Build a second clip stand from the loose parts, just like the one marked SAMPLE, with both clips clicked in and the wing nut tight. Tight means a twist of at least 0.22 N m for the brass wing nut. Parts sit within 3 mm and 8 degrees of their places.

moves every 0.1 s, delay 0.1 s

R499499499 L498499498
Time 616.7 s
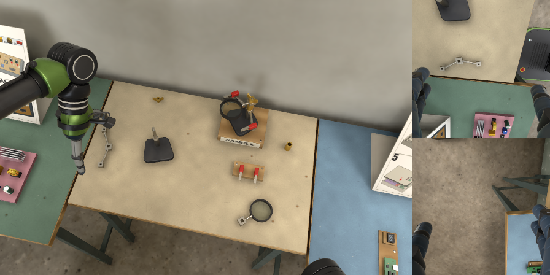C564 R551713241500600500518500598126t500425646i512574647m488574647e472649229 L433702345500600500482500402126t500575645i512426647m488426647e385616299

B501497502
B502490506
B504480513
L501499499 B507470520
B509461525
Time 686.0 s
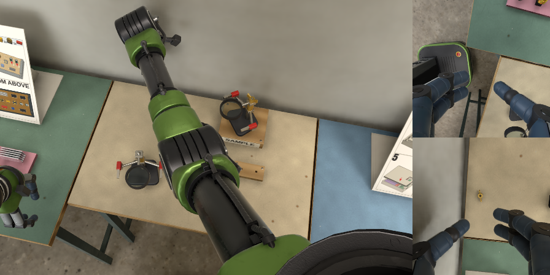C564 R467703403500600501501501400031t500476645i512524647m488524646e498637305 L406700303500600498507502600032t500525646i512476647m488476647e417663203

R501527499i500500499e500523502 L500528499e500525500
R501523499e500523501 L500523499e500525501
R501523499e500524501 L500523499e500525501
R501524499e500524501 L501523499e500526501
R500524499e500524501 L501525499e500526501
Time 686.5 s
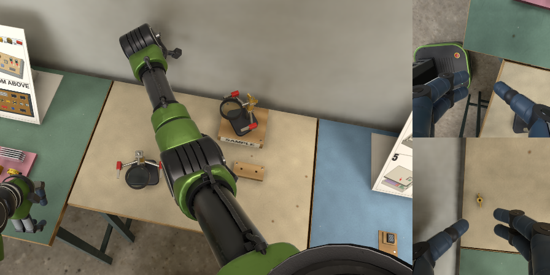C564 R467715403500600501501501400032t500475645i512524646m488524646e498648305 L405713303500600498507501600032t500525646i512476647m488476647e417674202

R500524499e500524501 L501524499e500526501
R500524499e500524501 L500525499e500526501
R501524499e500525501 L500524499e500526501
R501525499e500525501 L500525499e500526501
R501525499e500525501 L501525499e500526501
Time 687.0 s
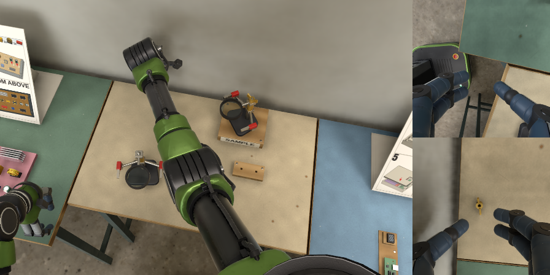C564 R467725403500600501501501400032t500475645i512524646m488524646e498659305 L406723303500600498507501600032t500525646i512476647m488476647e417685202

R501522499e500525501 L501522499e500526502
R500515499e500523500 L501516499e499524503
hold
R500502499
hold
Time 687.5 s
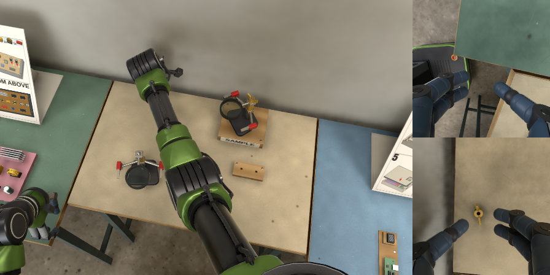C564 R467735403500600501501501400032t500475645i512524646m488524646e498670305 L406733303500600498507502600032t500525646i512476647m488476647e417696203

hold
hold
R500511500500498500500t500504500i500497500m500497500
R499521502500496501500t500505500i500496500m500496500
R499527504500496501500m500496500
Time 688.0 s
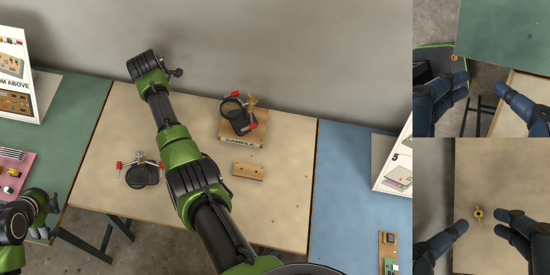C564 R467735403500600501501501400032t500475645i512524646m488524646e498670305 L406733303500600498507502600032t500525646i512476647m488476647e417696203

R500524505t500504500i500496500m500496500
R500515504i500496500m500496500
Rt500503499i500499500m500499500
Rt500501500i500498500m500499500
Rt500503499m500498500
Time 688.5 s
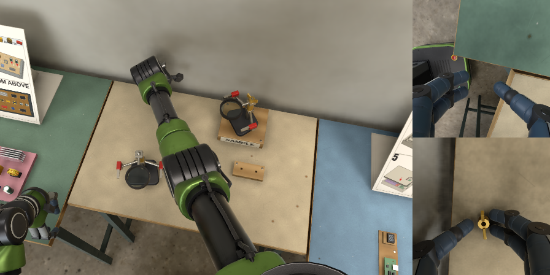C564 R466745405500600501505501400019t500482645i512518646m488518646e497664310 L406733303500600498507502600032t500525646i512476647m488476647e417696203

Rt500507498i500495499m500495499
Rt500510497i500493498m500493498
Rt500497501i500500501m500501500 L500500500
Rm500503501
R500498499t500492503m500504502
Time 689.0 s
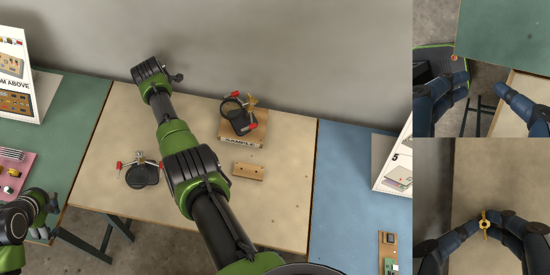C564 R466745405500600501505501400008t500488643i512514645m488514645e497664309 L406733303500600498507502600032t500525646i512476647m488476647e417696203

Rt500497501i500503501m500502501
hold
Ri500501500
Ri500501500
hold
Rt500505500i500495500m500495500
hold
Rt500505500i500495500m500495500
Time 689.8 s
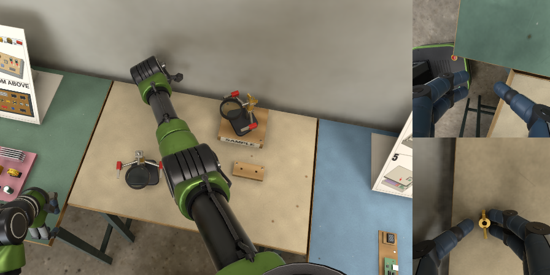C564 R466745405500600501505501400017t500482646i512516647m488516647e497664310 L406733303500600498507502600032t500525646i512476647m488476647e417696203

Rt500505500i500495500m500494500
R501499499t500505500i500495500m500495500
Rt500501500i500494500m500499500
Rt500503499i500498499m500497499
Rt500503498
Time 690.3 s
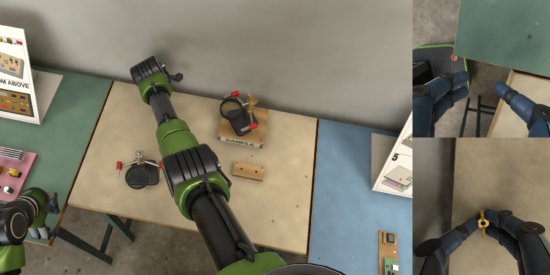C564 R466745405500600501505501400007t500488646i512512648m488511648e497664310 L406733303500600498507502600032t500525646i512476647m488476647e417696203

hold
hold
hold
hold
hold
